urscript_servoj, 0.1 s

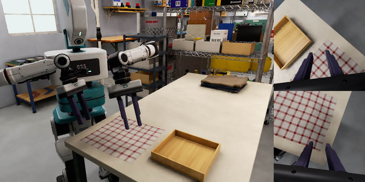R joints 95 36 -78 120 -95 89 44, 433 -74 101, 30 17 -94, 63 -78 6, 40. L joints 110 17 -101 79 -92 79 49, 605 74 118, 39 3 -92, -19 -97 -12, 40. Torso joints 230. Base. Camera 1203 -226 499, -83 44 -34, 48 88 -2
servoj([1.6656, 0.6362, -1.3636, 2.0917, -1.6616, 1.5522, 0.7677]) # right
rq_move(175) # right
servoj([1.9141, 0.3053, -1.7565, 1.3782, -1.6053, 1.3864, 0.8595]) # left
rq_move(175) # left
set_torso([0.230])
set_base([0.000, 0.000, 0.0000])

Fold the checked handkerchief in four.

servoj([1.6403, 0.6366, -1.3820, 2.0992, -1.6908, 1.5411, 0.8255]) # right
servoj([1.8818, 0.2362, -1.7779, 1.3011, -1.6288, 1.3856, 1.0020]) # left
set_base([0.000, 0.000, -0.0002])
